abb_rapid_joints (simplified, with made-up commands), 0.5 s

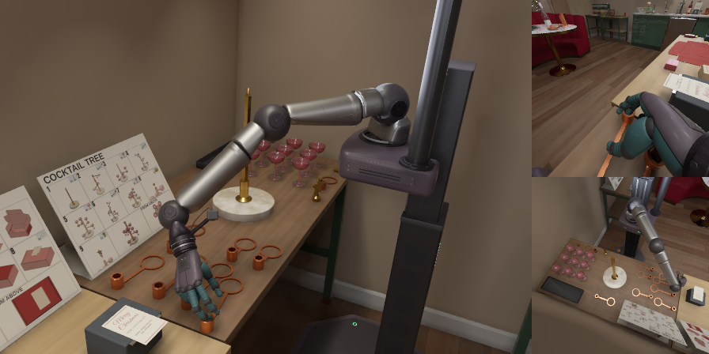R joints -43 97 25 33 26 66 -68, 299 549 44, -54 -18 -82, -33 94 1, 59, tips 15 11 124, 23 80 126, 1 90 125, -10 40 66, -22 40 60. Torso joints 796. Base. Camera -152 1326 775, 37 -84 -41, -90 -42 6
MoveAbsJ [-43.2,96.7,24.6,32.5,25.8,65.7,-68.4], v10, fine, tool0;
g_MoveTo 59.2;
Set_thumb [14.9,10.6,124.4];
Set_index [23.2,80.0,125.5];
Set_middle [0.6,89.6,125.5];
Set_ring [-10.0,40.3,66.2];
Set_little [-21.6,39.5,59.7];
Set_torso [795.6];
Set_base [0.0,0.0,0.0];

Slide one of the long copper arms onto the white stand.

MoveAbsJ [-42.0,92.5,24.5,37.8,25.6,64.7,-67.8], v50, fine, tool0;
g_MoveTo 57.6;
Set_thumb [15.2,11.1,124.3];
Set_index [23.5,82.1,125.5];
Set_middle [4.9,83.5,125.3];
Set_ring [-10.0,39.8,65.4];
Set_little [-21.2,39.8,59.5];
Set_base [-0.1,-0.1,0.0];
